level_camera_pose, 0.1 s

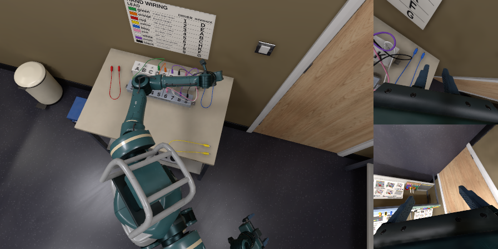R 379 1245 -45, 63 71 33, -47 0 88, 110. L 192 1138 721, 36 71 60, 90 -42 -5, 33. Base. Camera 1344, 3 93 35, 100 -3 0
R595811239563571533453500588110 L548785430536571560590458495033 B500500500

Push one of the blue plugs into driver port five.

L551788435532571563594469488033
